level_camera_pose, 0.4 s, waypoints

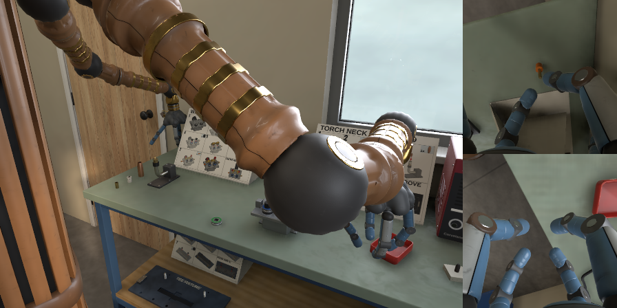R 339 474 641, -1 100 1, 98 1 -19, 50, tips 0 -35 179, 35 0 179, 0 35 179, -35 0 179. L -282 533 1593, 9 100 0, -4 1 100, 20, tips 0 20 179, 145 0 158, 0 -19 178, -146 0 158. Base. Camera 606, 0 35 94, 100 1 0
R585619410499600501598501481050t500500500i500500500m500500500r500500500 L429633648509600500496501600020t500500500i500500500m500500500r500500500 B500500500

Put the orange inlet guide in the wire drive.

R591619400499600499598501481049t500501500m501499500r501501500 L429633648509600500495500600020t500500501
